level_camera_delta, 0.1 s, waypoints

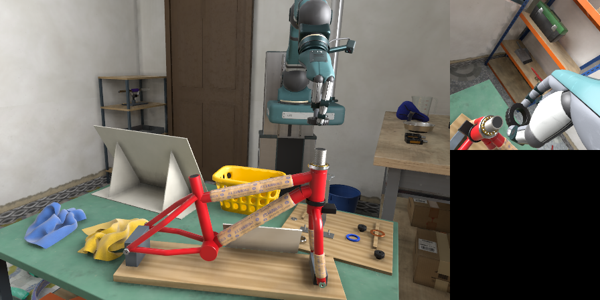R 196 102 668, 0 100 1, -16 1 -99, 22, tips 16 22 124, 16 73 125, 6 44 63. Base. Camera 1234, 0 26 97, 100 -2 0

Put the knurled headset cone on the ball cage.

R500499500499499500485t501510498i501489498m500500500 B500500500
